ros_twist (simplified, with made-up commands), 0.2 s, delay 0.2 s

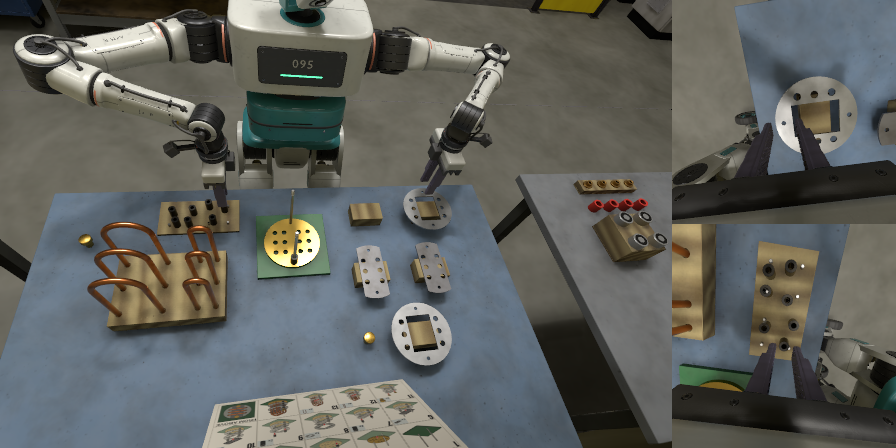R 315 -204 73, 0 0 -100, -100 -4 0, 27. L 274 386 82, 0 0 -100, 100 4 0, 37. Base. Camera 898 -77 872, -52 18 -84, 11 98 15

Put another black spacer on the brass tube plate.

right_twist: {linear: {x: 0.000, y: -0.002, z: -0.055}, angular: {x: 0.00, y: 0.00, z: 0.00}}
right_gripper: {position: 0.027}
left_twist: {linear: {x: 0.000, y: 0.000, z: 0.000}, angular: {x: 0.00, y: 0.00, z: 0.00}}
left_gripper: {position: 0.037}
cmd_vel: {linear: {x: 0.000, y: 0.000}, angular: {z: 0.00}}
